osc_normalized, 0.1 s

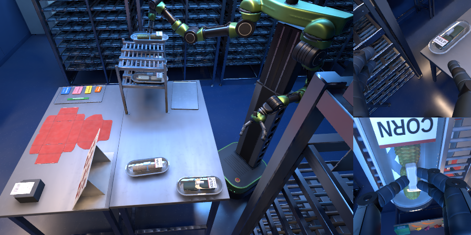R 484 -816 606, 26 -3 -96, 45 89 10, 9, tips 0 -13 144, 12 13 146, -12 14 146. L 381 246 324, 73 46 -51, 32 -88 -34, 116, tips 0 68 146, 12 -66 147, -12 -66 147. Base. Camera 1218 717 1289, -39 -61 -69, -84 54 0

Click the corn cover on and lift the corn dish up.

[-0.068, -0.072, -0.029, 0.000, 0.000, 0.000, 1.00, 0.000, 0.000, 0.000, 0.000, 0.000, 0.000, 0.000, 0.000, 0.000, -0.001, -0.002, 0.000, 0.000, 0.000, 0.000, -0.85, 0.000, 0.000, 0.000, 0.000, 0.000, 0.000, 0.000, 0.000, 0.000, 0.000, 0.000, 0.000]
